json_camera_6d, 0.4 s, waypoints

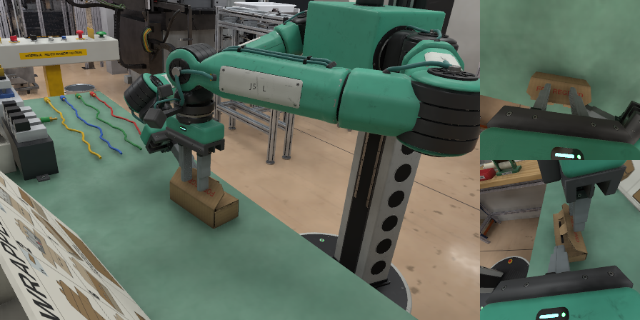R -100 19 788, 54 80 -27, -72 27 -64, 0. L -85 36 710, -5 90 43, -70 -34 63, 38. Camera 416, 5 -90 -43
{"right": {"position": [-0.100, 0.019, 0.788], "rotation": [0.441, -0.540, -0.717, -0.719, 0.266, -0.642], "gripper": 0.000}, "left": {"position": [-0.085, 0.036, 0.710], "rotation": [-0.716, 0.267, -0.645, -0.697, -0.337, 0.633], "gripper": 0.038}}

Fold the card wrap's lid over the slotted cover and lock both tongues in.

{"right": {"position": [-0.100, 0.026, 0.791], "rotation": [0.444, -0.527, -0.725, -0.719, 0.273, -0.639], "gripper": 0.000}, "left": {"position": [-0.084, 0.037, 0.712], "rotation": [-0.719, 0.269, -0.641, -0.693, -0.344, 0.633], "gripper": 0.038}}
